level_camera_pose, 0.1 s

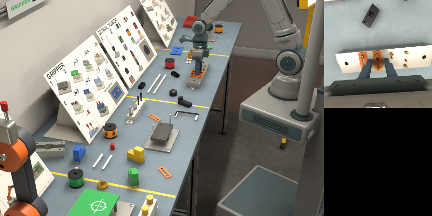R 175 858 1834, 0 100 0, 28 0 96, 35. Base. Camera 899, 0 50 86, 100 0 0
R544715708500600500528500596035 B500500500

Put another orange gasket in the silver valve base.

R544715708500600500529500596032
